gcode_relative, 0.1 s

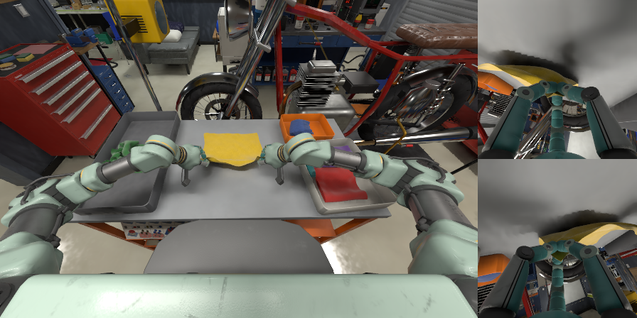R 509 -102 964, 50 32 -80, 26 83 49, 0, tips 0 -7 146, 7 2 145, -9 6 147. L 505 147 962, 51 -30 -81, -29 82 -49, 1, tips 0 7 146, 7 -3 145, -9 -5 146. Base. Head 0 52. Camera 101 0 1486, 61 0 -79, 0 -100 0

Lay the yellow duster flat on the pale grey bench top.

T1 G91 G1 X-14.3 Y-0.1 Z-4.1 A-0.2 B1.1 C-0.1 S0.0
T2 G91 G1 X-14.8 Y-0.6 Z-4.1 A0.1 B1.1 C0.3 S0.0
